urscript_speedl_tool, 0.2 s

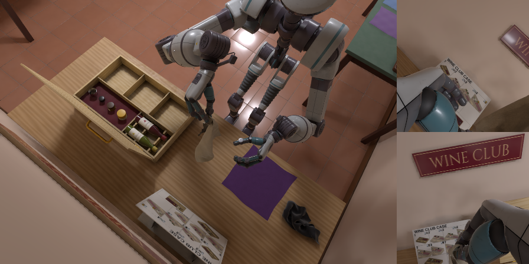R 97 837 427, 34 77 -54, -85 1 -53, 0, tips 21 50 153, 30 64 155, 6 61 152. L 263 1076 384, -97 23 2, 2 2 100, 50, tips 21 -23 153, 30 -93 155, 6 -94 154. Base. Camera 2197, 7 91 40, 100 -8 0

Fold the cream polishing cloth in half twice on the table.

speedl(in_tool([0.013, 0.054, 0.020, -0.17, 0.01, 0.17]), a=5) # right
rq_move(255) # right
set_thumb([0.000, 0.000, 0.000]) # right
set_index([0.000, 0.000, 0.000]) # right
set_middle([0.000, 0.000, 0.000]) # right
speedl(in_tool([0.021, 0.020, 0.048, 0.31, 0.05, -0.08]), a=5) # left
rq_move(147) # left
set_thumb([0.000, 0.000, 0.000]) # left
set_index([0.000, 0.000, 0.000]) # left
set_middle([0.000, 0.000, 0.000]) # left
set_base([0.000, 0.000, 0.00])
